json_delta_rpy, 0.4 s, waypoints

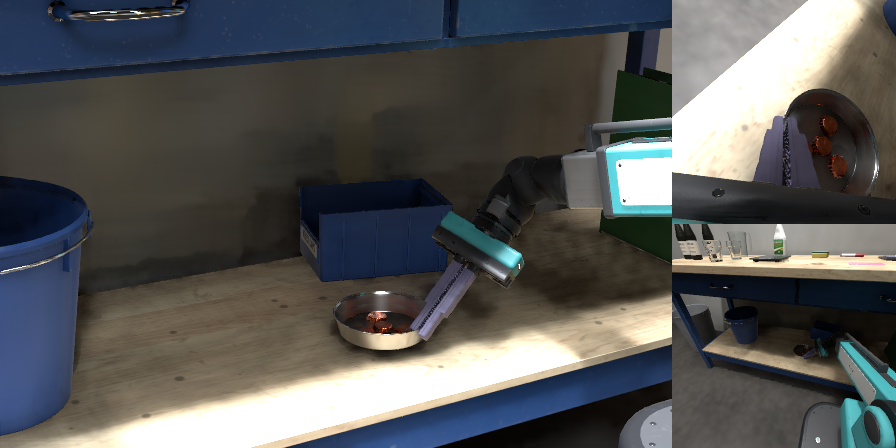R 339 -516 294, 68 7 -73, 42 -85 32, 4. Camera 1148 672 981, -46 -82 -35, -88 48 2

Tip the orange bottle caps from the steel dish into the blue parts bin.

{"arm": {"position": {"x": 0.9, "y": 1.6, "z": 44.2}, "rotation": {"roll": -0.4, "pitch": -0.4, "yaw": 0.0}, "grip": 0.00}}
